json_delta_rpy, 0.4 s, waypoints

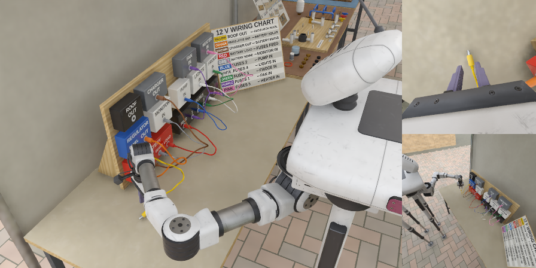R 741 86 73, 5 9 -99, 88 -48 0, 28. Base. Camera 116 751 1051, 39 -69 -61, -88 -46 -4

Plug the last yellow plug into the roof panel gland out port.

{"arm": {"position": {"x": 3.8, "y": -1.4, "z": -56.7}, "rotation": {"roll": -2.3, "pitch": 1.4, "yaw": 3.4}}, "base": {"forward": -0.1, "left": 0.0, "turn_left": 0.0}}
